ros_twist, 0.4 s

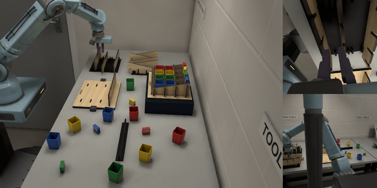R 479 353 99, -1 0 -100, 100 2 -1, 15. Base. Camera 783 -1057 731, -3 83 -55, 100 5 2

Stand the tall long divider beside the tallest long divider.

twist: {linear: {x: -0.051, y: 0.031, z: -0.027}, angular: {x: 0.00, y: 0.00, z: 0.00}}
gripper: {position: 0.015}
cmd_vel: {linear: {x: 0.000, y: 0.000}, angular: {z: 0.000}}
